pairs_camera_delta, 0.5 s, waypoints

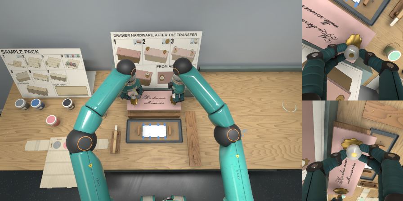R 120 -25 872, 1 43 90, 29 86 -42, 21, tips 0 -19 144, 12 20 146, -12 18 145. L -90 -23 872, 2 42 91, -88 44 -19, 22, tips 0 20 145, 12 -19 146, -12 -20 146. Base. Camera 956, 0 -42 -91

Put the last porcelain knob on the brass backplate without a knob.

R: position x=-2 y=+5 z=+7 rotation rx=-2.5 ry=+0.5 rz=-0.2 grip=-15 thumb thumb_x=+0 thumb_y=+24 thumb_z=-11 index index_x=+0 index_y=-23 index_z=-9 middle middle_x=+0 middle_y=-18 middle_z=-7 | L: position x=+1 y=+5 z=+6 rotation rx=+0.6 ry=+1.4 rz=-0.7 grip=-15 thumb thumb_x=+0 thumb_y=-14 thumb_z=-5 index index_x=+0 index_y=+10 index_z=-3 middle middle_x=+0 middle_y=+12 middle_z=-4 | base forward=+0 left=+0 turn_left=+0.0
